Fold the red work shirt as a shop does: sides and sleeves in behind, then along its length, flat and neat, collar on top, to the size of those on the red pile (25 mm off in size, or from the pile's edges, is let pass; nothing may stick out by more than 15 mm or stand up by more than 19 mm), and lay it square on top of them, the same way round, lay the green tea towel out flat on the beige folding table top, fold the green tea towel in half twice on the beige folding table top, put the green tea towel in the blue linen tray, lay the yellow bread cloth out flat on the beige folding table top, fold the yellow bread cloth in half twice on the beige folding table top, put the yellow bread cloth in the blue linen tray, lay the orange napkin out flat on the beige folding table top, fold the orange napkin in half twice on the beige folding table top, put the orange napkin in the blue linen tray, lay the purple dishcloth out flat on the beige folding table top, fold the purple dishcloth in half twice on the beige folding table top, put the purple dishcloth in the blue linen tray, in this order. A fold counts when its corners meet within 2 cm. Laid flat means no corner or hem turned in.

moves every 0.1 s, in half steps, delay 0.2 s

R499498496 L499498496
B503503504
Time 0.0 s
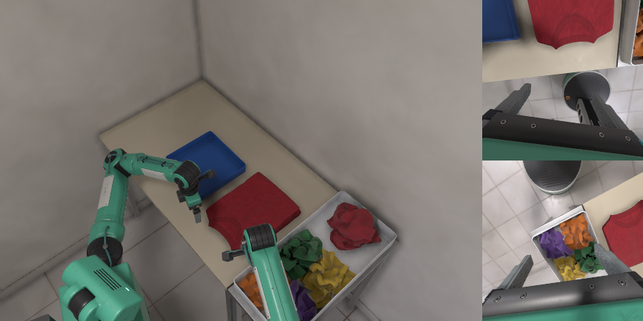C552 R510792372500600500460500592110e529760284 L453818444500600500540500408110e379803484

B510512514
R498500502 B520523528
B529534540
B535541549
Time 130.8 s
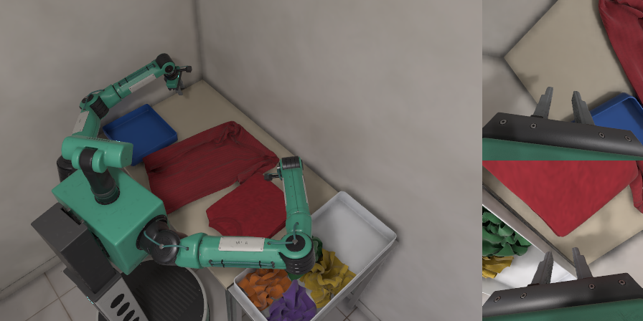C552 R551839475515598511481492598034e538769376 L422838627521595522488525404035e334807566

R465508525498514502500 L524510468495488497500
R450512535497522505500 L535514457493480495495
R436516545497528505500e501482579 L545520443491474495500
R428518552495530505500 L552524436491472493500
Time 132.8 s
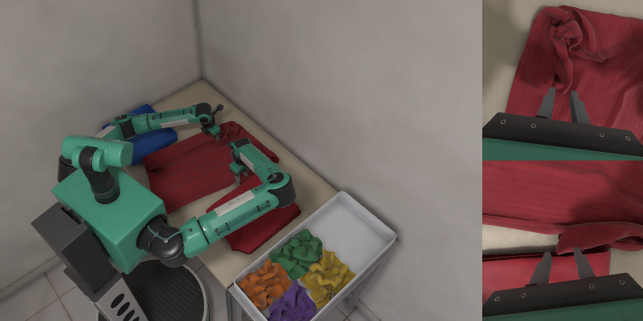C552 R497871516500600499569501573039e529777437 L467870576520597517563500422026e364831557

R500498498
hold
hold
R498498498
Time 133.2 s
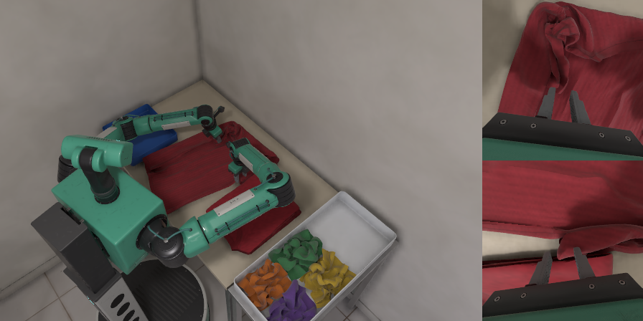C552 R497872517500600500570500571039e528777438 L468871575520597516564500423026e365832556

L498498500
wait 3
R500500498 L500500500
R500504498 L500502500
R500510498 L500508498
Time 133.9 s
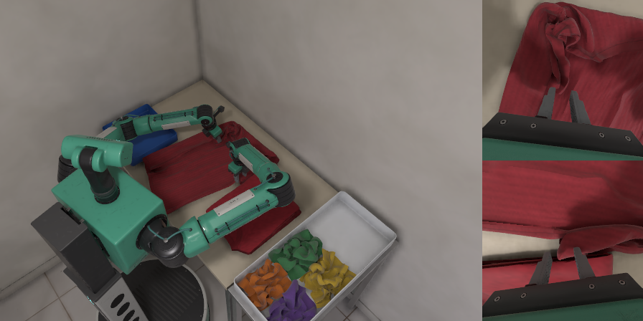C552 R496872517500600500570500571039e528777438 L467871575520597516564500423026e365832556

R497514496 L500514498
R497516496 L500520498
R497520496 L500522498
R497522496 L500524498
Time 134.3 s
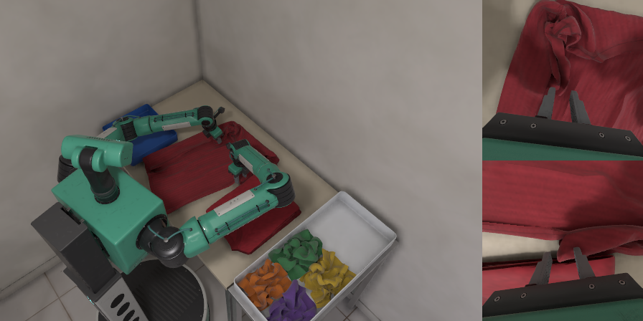C552 R496874516500600500570500571039e528779438 L468874576520597516564500423026e365832556

R498520498 L500522500
R500518498 L498520500
R500516498 L498516500
R500512498 L500512498
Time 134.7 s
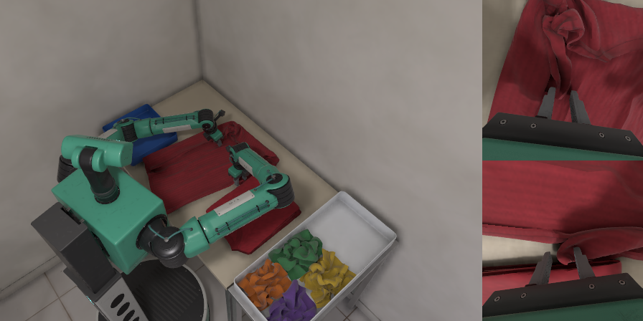C552 R496879516500600500570500571039e528781439 L468879576520597516564500423026e365835555

R498506498 L500506498
hold
hold
hold
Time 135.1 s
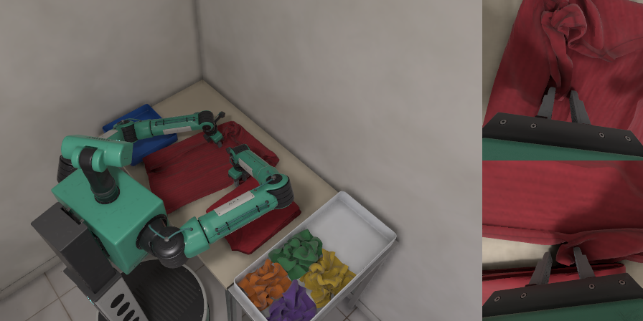C552 R496881516500600500570500571039e528783440 L468881576520597517564500423026e365836554

R500500498500500500460 L500500498500498500490
L500500498500498500490
L500500498500500500490
L500500498500500500492
L500498498500500500494
